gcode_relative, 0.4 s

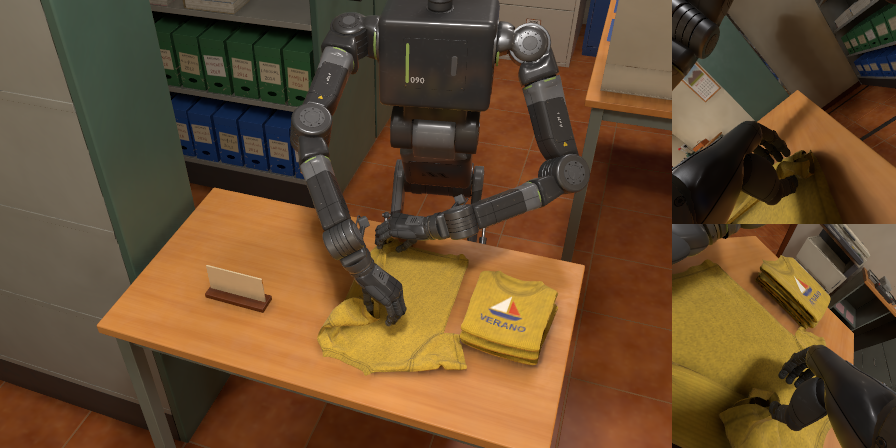R 576 -51 44, -1 -14 -99, 9 99 -14, 35, tips 15 22 124, 21 72 125, 4 72 125, -13 72 122, -27 74 110. L 336 -65 36, -8 -42 -90, 16 89 -43, 29, tips 15 -24 124, 21 -68 125, 4 -68 125, -13 -69 122, -27 -71 109. Base. Camera 1717 157 1260, -75 -20 -64, -22 98 -5

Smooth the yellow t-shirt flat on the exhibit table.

T1 G91 G1 X-7.8 Y-4.8 Z35.5 A2.1 B-0.5 C-7.6 S39.0
T2 G91 G1 X8.2 Y39.8 Z42.7 A4.1 B-0.4 C5.3 S29.7
T2 M100 (thumb) -0.1 -1.3 0.1
